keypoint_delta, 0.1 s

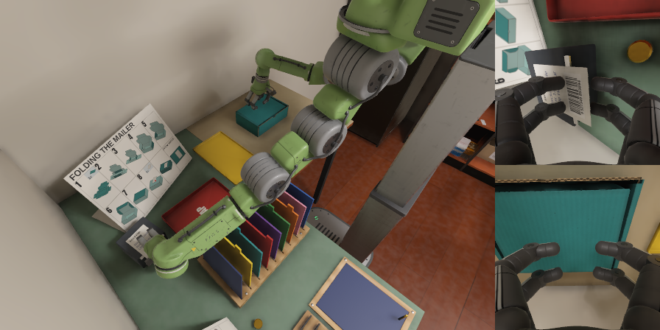R 48 787 1075, -10 99 9, -69 0 -72, 40, tips 18 -28 130, 18 29 131, -18 28 130, -18 -28 130. L -309 833 359, -47 76 44, 56 64 -53, 29, tips 19 23 131, 18 -23 130, -18 -23 131, -18 23 131. Base. Camera 1680, 0 76 65, 100 0 0

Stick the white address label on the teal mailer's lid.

R500500500499500500499500500t500500500i500500500m500501500r500499500 L500500500495494505505506495t500495500i500505500m500505500r500495500 B500500500
